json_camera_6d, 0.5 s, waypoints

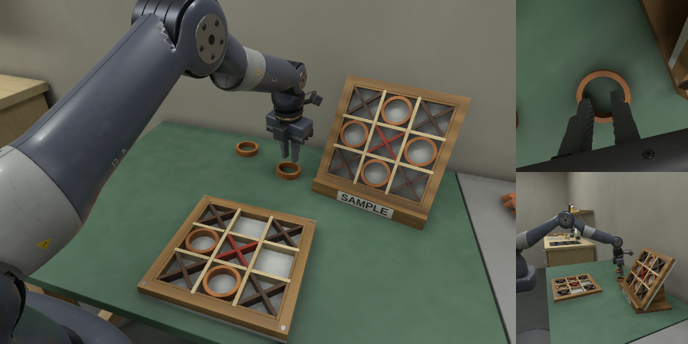R 85 -44 857, 9 73 68, 76 39 -52, 21. Base. Camera 506, 2 -82 -57
{"arm": {"position": [0.085, -0.044, 0.857], "rotation": [0.644, -0.564, 0.517, 0.759, 0.388, -0.522], "gripper": 0.021}, "base": [0.000, 0.000, 0.000]}

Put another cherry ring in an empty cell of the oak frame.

{"arm": {"position": [0.083, -0.024, 0.870], "rotation": [0.644, -0.564, 0.517, 0.759, 0.388, -0.522], "gripper": 0.021}, "base": [0.000, 0.000, 0.000]}
